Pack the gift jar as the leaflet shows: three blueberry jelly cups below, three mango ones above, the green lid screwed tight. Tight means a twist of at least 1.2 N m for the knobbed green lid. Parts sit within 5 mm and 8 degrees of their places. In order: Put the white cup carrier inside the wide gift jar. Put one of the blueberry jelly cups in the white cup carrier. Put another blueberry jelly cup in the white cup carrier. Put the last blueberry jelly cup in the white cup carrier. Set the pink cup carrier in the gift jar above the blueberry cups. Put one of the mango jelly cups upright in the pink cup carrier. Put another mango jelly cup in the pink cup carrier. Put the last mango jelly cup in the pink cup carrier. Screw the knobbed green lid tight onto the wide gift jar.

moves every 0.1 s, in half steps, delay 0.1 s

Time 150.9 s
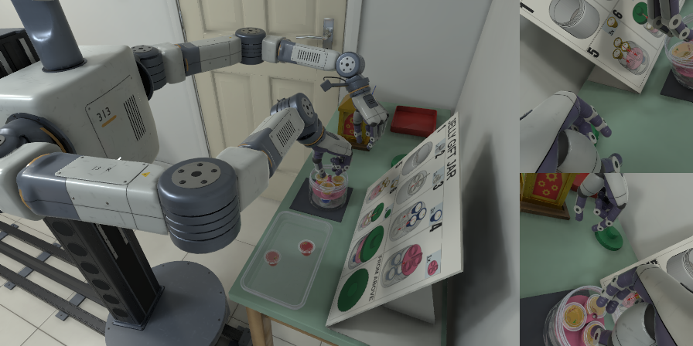C538 R531627407501600500594499534022t515528624i524566625m506566625r490540566l479539559e472570323 L563631444500600500450500586013t515473624i515434626m506457574r490460566l479461560e483574506

R503516503t500503500i499498500m500499500r500500499l500500499
R501512503t500499500i500499500m500500501r500500501l500500501
R501510503
Rt500498500i500501500
R500502500
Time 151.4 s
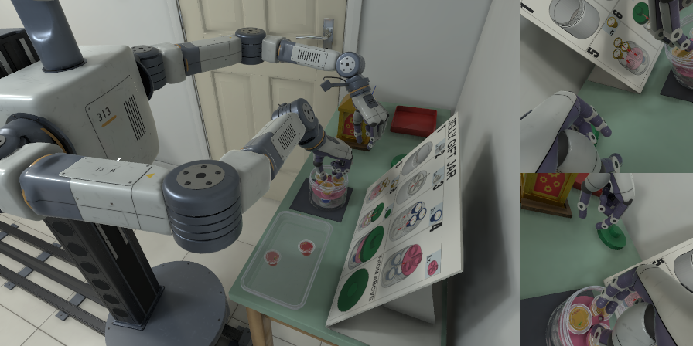C538 R532630408502600500594498534021t515529624i524565625m506565626r490540566l479539560e473572324 L563631444500600500450500586013t515473624i515434626m506457574r490460566l479461560e483574506

Rm500500499l500500499
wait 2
R498500499t500503500i500496500m500495500
R496502500m500496500
Rt500503500i500496500m500495500
Rt500503500i500495500m500495500
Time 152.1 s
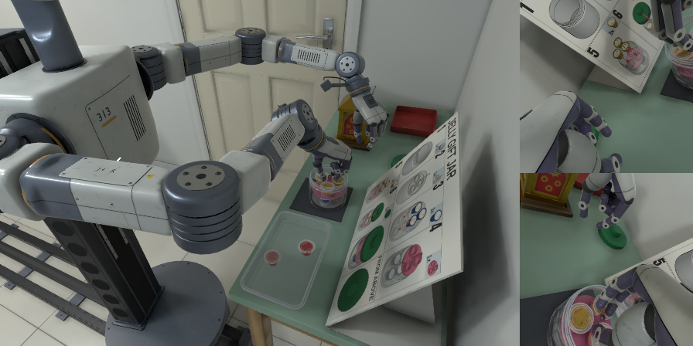C538 R531631408502600500594498534015t515531624i523562625m506561625r490540566l479539559e473572323 L563631444500600500450500586013t515473624i515434626m506457574r490460566l479461560e483574506

hold
Rt500503500i500496500m500497500
Ri500497500
Rt500503500
Rt499503500
Rt499500500i500499500m500499500
Rt500503499i500497499m500497499r500500498l500500499
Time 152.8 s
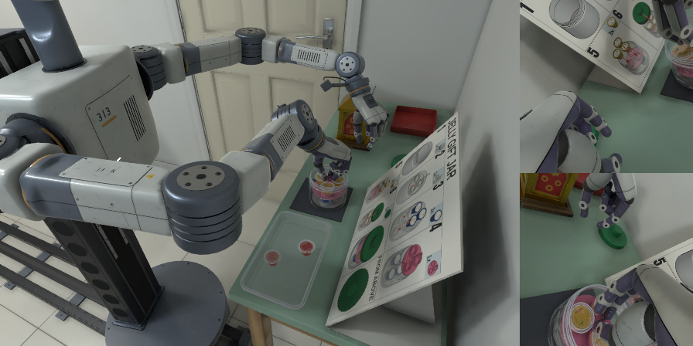C538 R531631408502600500594498534005t515536624i524556625m506556625r490540566l479539559e473572323 L563631444500600500450500586013t515473624i515434626m506457574r490460566l479461560e483574506

Rt500503500i500495500m500495500r500500499l500500501
Rt500501501
Rt500501500i500500499m500500499l501500500
Rt501506497i499499498m499499498r500500499l500500498
Rt501512495i499498498m499497497r500500497l501500497
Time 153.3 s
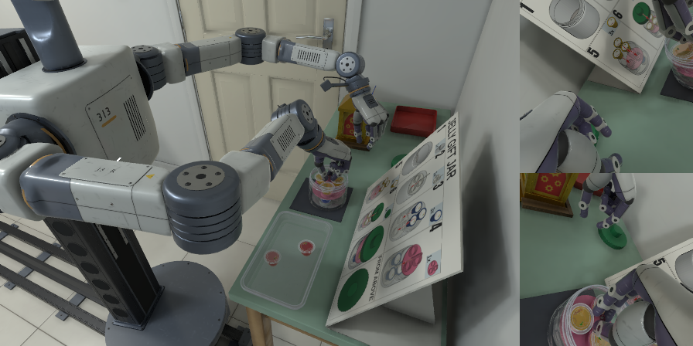C538 R531630408502600500594498534002t515536624i524553625m507554625r490540565l479539560e473572323 L563631444500600500450500586013t515473624i515434626m506457574r490460566l479461560e483574506

Ri499496498m499495498
Rt501509497i499495498m500495498r500500497l501501497
Rr500500497
R500498500500502500500t500507498l500500498
R500498500500506500500r500500497l500500498
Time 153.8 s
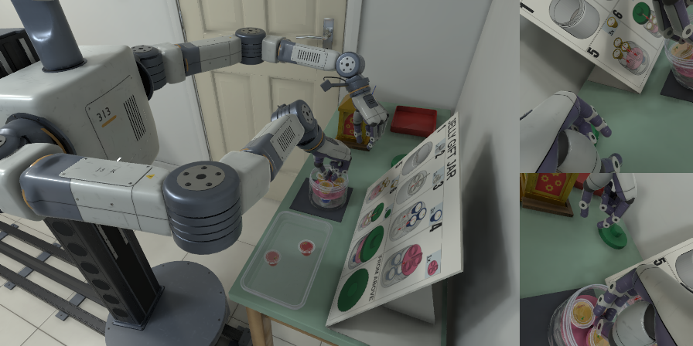C538 R531631408502600500594498534000t516539623i524552624m506554625r490540561l479540555e473572323 L563631444500600500450500586013t515473624i515434626m506457574r490460566l479461560e483574506

R500498500500510500500t500508497l500500498
R500500500500514500500
R500500500500514500500m500495497r500501498l500501498
R500500500500514500500
R500500500500512500500
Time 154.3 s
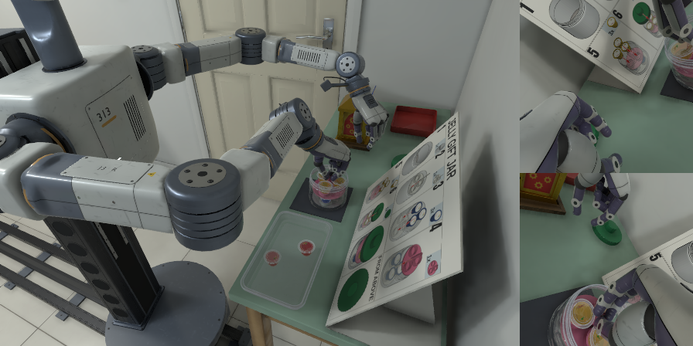C538 R531631408502600500597498525000t516539623i524552624m506554624r490541558l478540552e473572325 L563631444500600500450500586013t515473624i515434626m506457574r490460566l479461560e483574506

R500500500500508500500t499508498r500501499l500501499
R500500500500504500500
hold
Rt499509497m499494498r499502499
hold
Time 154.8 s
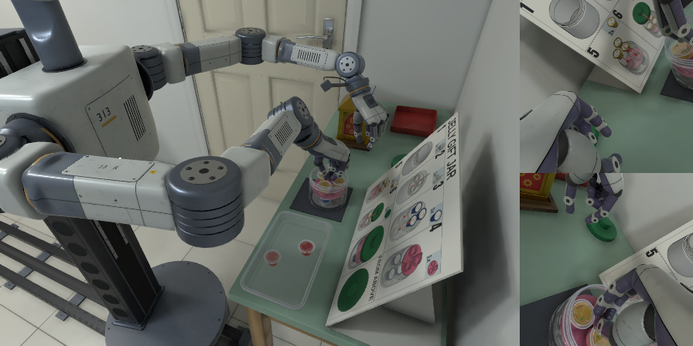C538 R531631408502600500598498520000t516539623i524552624m506554624r490542556l478542551e473572326 L563631444500600500450500586013t515473624i515434626m506457574r490460566l479461560e483574506

R500500500500496500500
R500500500500490500500
R501500498500486500500
R501500498500486500500
R501500498500488500500
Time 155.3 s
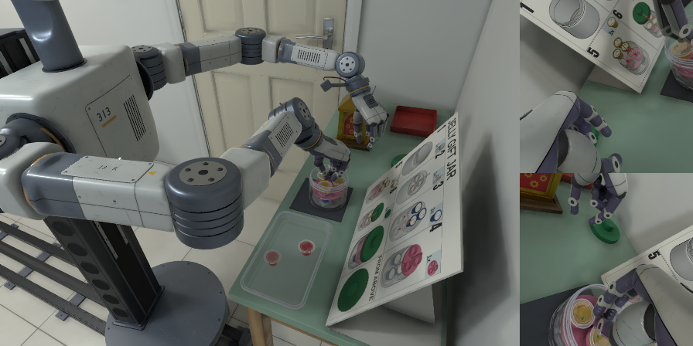C538 R531631408502600500596498526000t515539623i524552624m505553625r490543556l478542551e473572325 L563631444500600500450500586013t515473624i515434626m506457574r490460566l479461560e483574506

hold
hold
hold
Rt499505499i499498500m500497499
Rt501500500i500499500m500499500
Rt500498500i500502500m500502500
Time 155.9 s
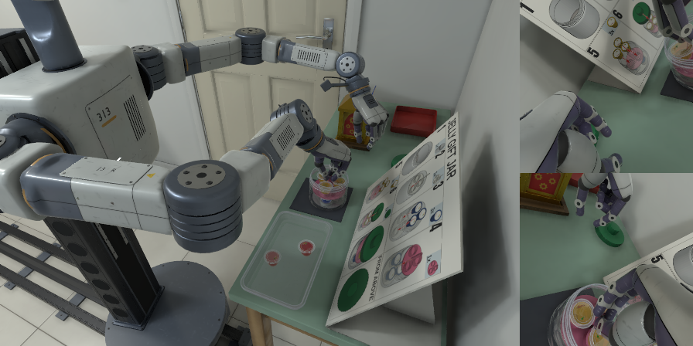C538 R531631407502600500595498530000t515539624i523552625m505554625r490543556l478542551e473572324 L563631444500600500450500586013t515473624i515434626m506457574r490460566l479461560e483574506

Rt500496500i500504500m500504500
Rt499489500i501511500m500513500r500499502l500499501
Rt500487500i501515500m500517499r501496503l500500503
Rt500491501i500512501m500511500r500499505l500499503
Rt500496500m501504500r500499504l501498505
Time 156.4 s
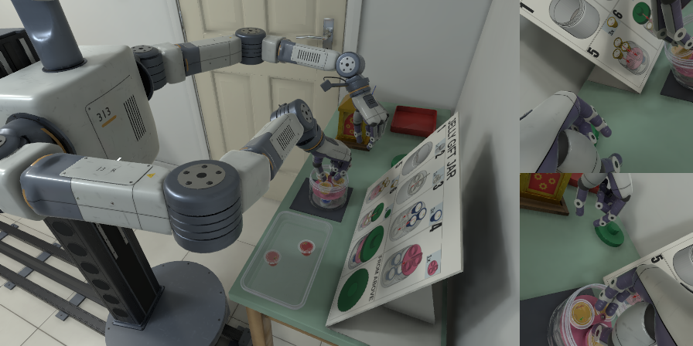C538 R531631407502600500595498530025t515527624i525565625m505568625r490540558l478541553e473572324 L563631444500600500450500586013t515473624i515434626m506457574r490460566l479461560e483574506

Rt500499500m501500501r500501505l501498504
Rl500500503
R502498501r500500502l500500502
R500496500r500500502l500500502
R499488502
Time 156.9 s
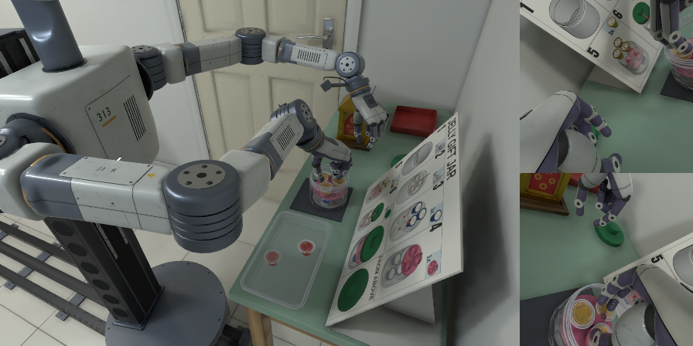C538 R531630408502600500595498530030t515525624i524569625m506569625r490541564l478539558e473572324 L563631444500600500450500586013t515473624i515434626m506457574r490460566l479461560e483574506

R499478502r500500502l501500501
R499472502r500499501
R499470502
R500478500
hold
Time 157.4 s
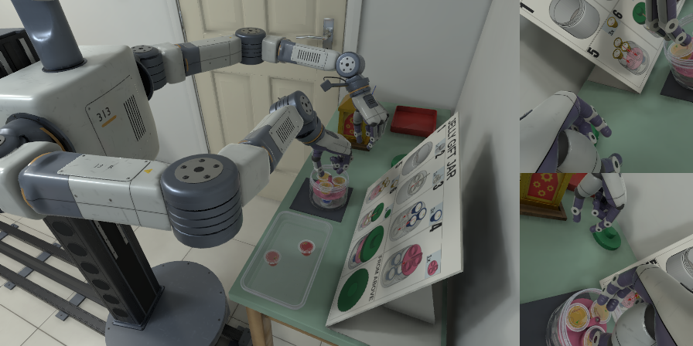C538 R531625408502600500595498530030t515525624i524569625m506569625r490540566l479539560e473569324 L563631444500600500450500586013t515473624i515434626m506457574r490460566l479461560e483574506

hold
R500500500
hold
Ri500501500
Rt500493501i500510500m500504500r500500501
Rt498473501i500525499m500520500r499499512l500499506
Rt498457494i498548488m499537495r497523541l499505528
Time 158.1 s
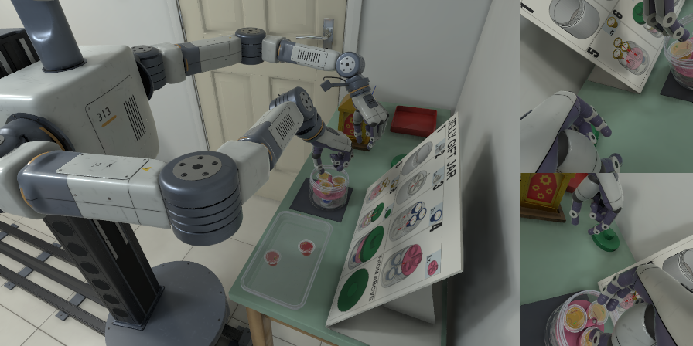C538 R531624408502600500595498530039t515520625i524576626m507572626r490540567l479539560e473568324 L563631444500600500450500586013t515473624i515434626m506457574r490460566l479461560e483574506

Rt500455486i497545484m498550485r495565545l494539544
Rt499467483m498536486r498582523l491580521
Rt499481487i499514491r501560499l491574496
Rt501492493m499509494l496541481
Rt502497496r501513493l500511490
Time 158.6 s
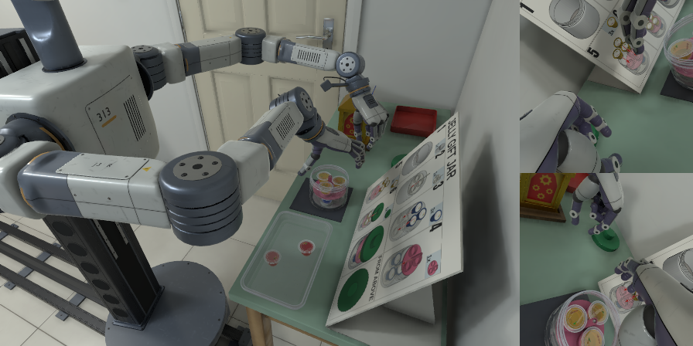C538 R531624408502600500595498530096t513465609i521628609m504626611r488621610l470616593e473568324 L563631444500600500450500586013t515473624i515434626m506457574r490460566l479461560e483574506

Rl500506493
Rl500504496 Lt500504501i500494501m500500504
Rl499503497 Lt499516503i501483502m499495523
Lt500528502i504471501m497472544
Lt500530499i508470498m498444543
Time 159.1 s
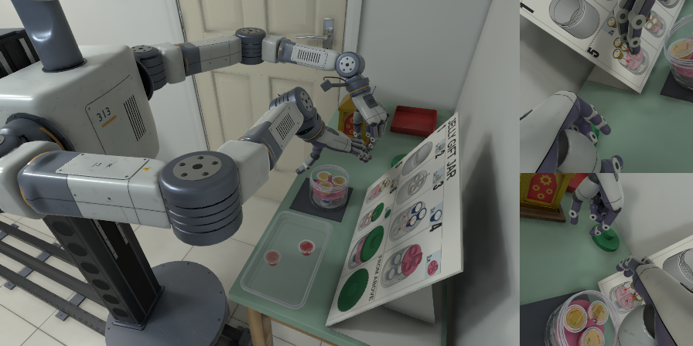C538 R531624408502600500595498530096t515464606i521629607m504630608r488631604l469625583e473568324 L563631444500600500450500586030t515483626i516421628m506455591r490460566l479461560e483574506

Lt501523496i506479496m500450524
Li504490497m503466505
Lm502486500
hold
hold
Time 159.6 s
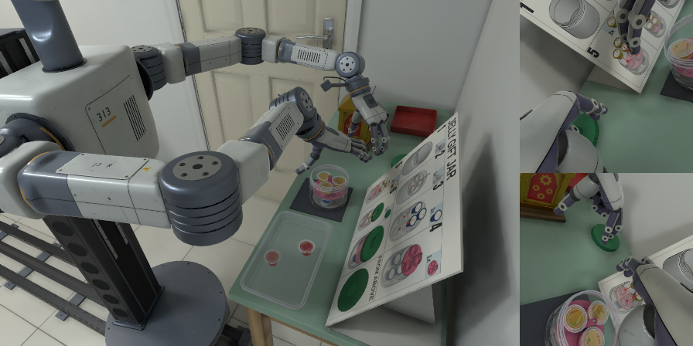C538 R531624408502600500595498530096t515464606i521629607m504630608r488631604l469625583e473568324 L563631444500600500450500586096t515512623i523397625m506395626r490460566l479461560e483574506

Li501497499
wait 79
R499500497506504500500t500507507i500489509m500489509r500490509l503491510 L505500498500494500500t499484502i500511501m500510500
R500502496513508499500t500512510i500488510m500488510r500488510l503490511 L512502496500486500500t499483502i500513501m500511500
R499504493522510500500i500488509m500488509r500488509l502490510 L519502495500480500500t500486501i500512500m500511500
R499506491528512501500t500507505 L524502495500476500500t500490499i500510499m501511499
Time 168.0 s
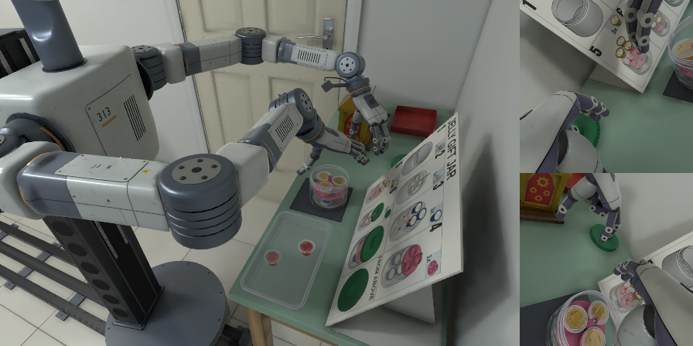C538 R531624408502600506596497527096t515472613i521619616m504620617r488621613l472617593e472571321 L564631443500600500445500583077t515498625i524407626m506404626r490460566l479461560e483574505

R499506491530514502500t500504503i500499501m500499500r500497502 L526502496500472500500t500497500i500509500m501511500
R499506493530514502500t500501501i500495502m500498500 L526502496501472498500t500495500i500505500m500505500
R499506493528514501500t500494496i500499500m500499501 L526500496501472498500t500497500i500503500m500505500
R499506493528514501500t500499499 L526500496500472500500t500496500i500501500m500501500
R499508493530514502500t500505503i500501500m500501500 L524502495500472500500t500499500i500501500m500503500
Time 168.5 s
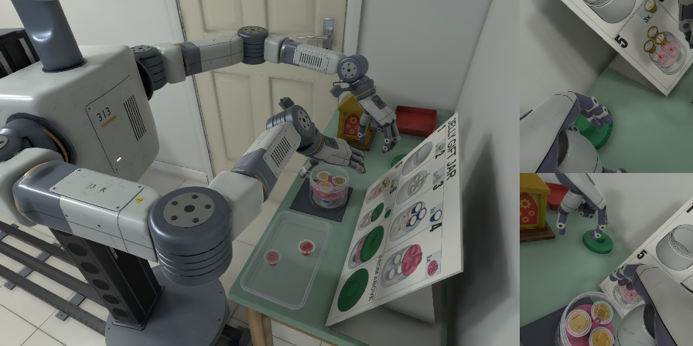C538 R531626407503596529599492514096t515474615i521614619m504616619r488616616l472613596e468579312 L571631442500600500427500568058t515489625i524417625m506416625r490460566l479461560e485573502

R499508493530514500500t500515506i500493503m500497500 L524502495500472500500t500496500i500503500m500503500r500500499l500500499
R499510493530514500500t500499499i500501500m500499500 L525502493501472498500t500501500i500501500m500501500r499500500l500501500
R500510494530514502500t500499499i500501499m500501500 L526502496501472498500t500501500
R500510494530514502500t500495498i500504498m500501500 L526502496500472500500i500499500
R498512495528514501500t503499500 L526502496500472500500e517486475
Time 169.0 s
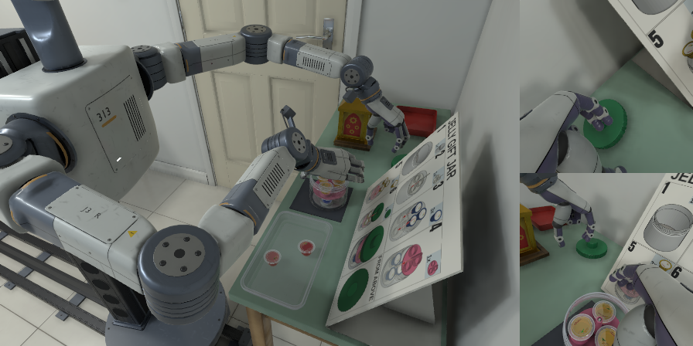C538 R531627406507585552600491500096t515480618i521614619m504615620r488616616l472613596e463589306 L577632441500600500413501549055t515488625i524419625m506418625r490460566l479461560e488571498

R498512495529514499500t500499500 L526502496500472500500r501500500l500499500
R497514497530514500500 L526500494502474501500
R499516497530514502500 L526502494502474501500
R499518497530514502500 L528502495501472498500
R499520497530514502500 L535506495501472498500
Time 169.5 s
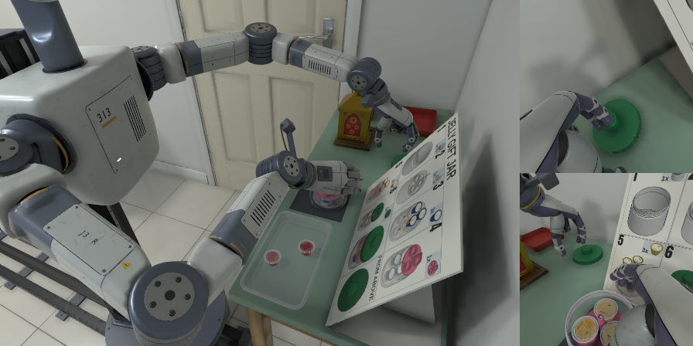C538 R531630406514570570599494486096t515479618i521615619m504615620r488616616l472613596e456603303 L583632440500600500404500527056t515489625i524418625m506418625r490460566l479461560e492569490

R497518497528514501500 L539510495500474500500
R497518497526514500500 L547518491500480500500
R499518497524512499500 L550524490500486500500
R500514500520510500500e469552511 L543524490
R500510500515508500500e472548514 L532518492
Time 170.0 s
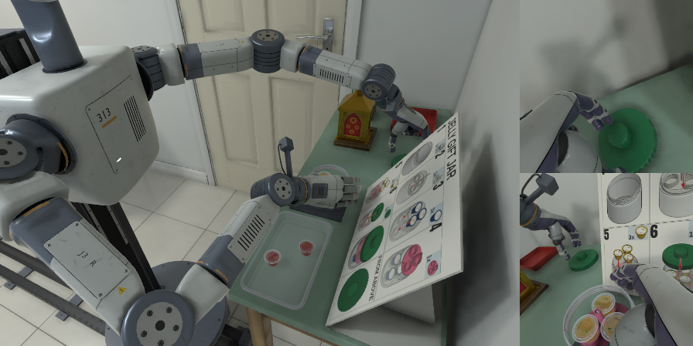C538 R530634405523553582597498474096t515479618i521615619m504615620r488616616l472613596e448617304 L594636438500600500400500510056t515489625i524418625m506418625r490460566l479461560e497574476

R500504500 L517510496501498498500
hold
hold
L500500500
hold
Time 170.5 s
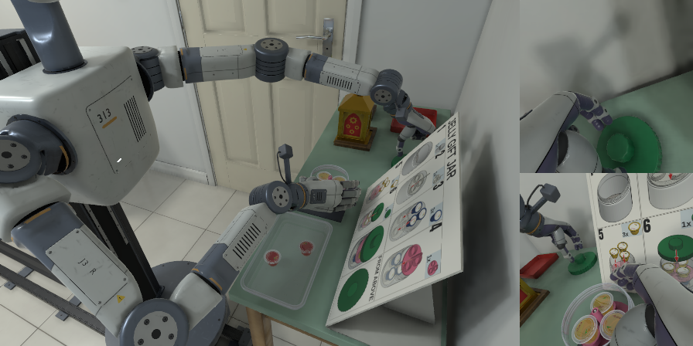C538 R531634405525549584596500472096t515479618i521615619m504615620r488616616l472613596e446621305 L597638437500600500400500509056t515489625i524418625m506418625r490460566l479461560e498575472

R500502500t500503501r499497502l500497503 L501502498t500498500i500501500m500502500
R500506500t500512504i500495502m500498501 L501506498t500493499i500504500m500504499r500500499l500500499
R500510500500498500500t500503501i500499500m500500501 L500508500t500498500i500501500m500501500r499500500l500501500
R500510500t500512503i500494502m500497501r500499501 L500510500t500493499i500505499m500504499r500500499l500500499
R500510500t500521504i499489503m500494501 L500510500t500501500i500501500m500501500r500500501l501500500
R499512502499498502500t500525504i499487504m500492501 L500512500i500499500
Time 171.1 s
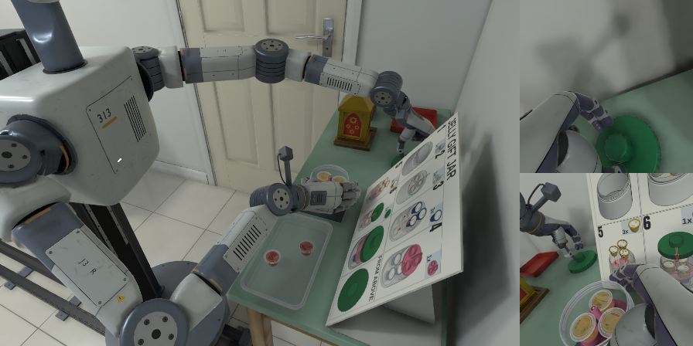C538 R531636405524549584596500472096t515490622i521610620m504613621r487613618l472609599e446621306 L597640437500600500400500509046t515483624i524422625m506422625r490460565l479461559e498577472

R502514501t500490497i500508497m500502499r500497501l500499501 L501512498m500499501l500500501
R503516499t499493499i500504499m500503500 L501514498i500499500
R502518501502498501500t498502501i500498501m500501501 L502516501t500501500
R499512502t500511502m500497501r500502499l500502498 L501512503
R498510499500498500500t500491497i500503499m500503499 L497508501
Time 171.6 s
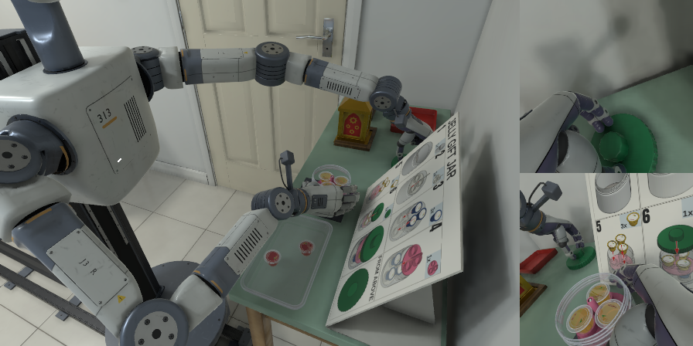C538 R531639406523548585597501474096t515494623i521608621m504611622r487611619l472608600e445622306 L597643437500600500400500509050t515485624i524420625m506421626r490460566l479461560e498578471

R501496498498502499500t500494499i500504499m500502500r500498501l500499501 L498494499
Rt500502501i500499501m500499501r500501500l499503498 L500494500
R501494503500500500500t500512503i500495502m500496502
Ri500494502m500496501
Rt500509502m500497501r500495502l500496503
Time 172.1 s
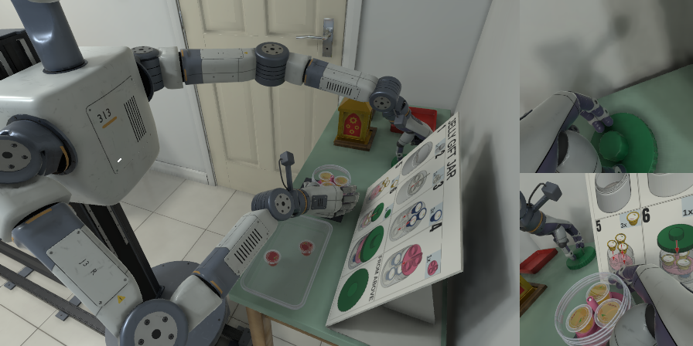C538 R531639406523549584596500474096t515496624i521608622m504609623r487613619l472610598e445621306 L597642437500600500400500509050t515485624i524420625m506421626r490460566l479461560e498578471

Rt500503501i500499501m500499500r500497501l500497502
Rt500499500i500501500m500502500r500501500l500501500
R500500500t500496498i500503498m500505498r500505497l500504497
Rt500494497i500504497m500506496r500507496l500505496
Rt500494498i500505497m500505497r500506496l500506495
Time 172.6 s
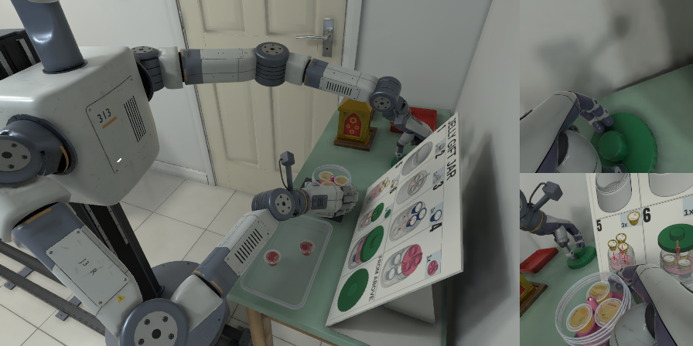C538 R531639406523549584597500474096t515494623i521610621m504611622r487613618l472610598e445621306 L597642437500600500400500509050t515485624i524420625m506421626r490460566l479461560e498578471

Rt497490497m500504498l500506495
Rt497490496i500503499m500503499l500504497
Rt498491496l500501500
Rt499494497i500502499
Rm500501500
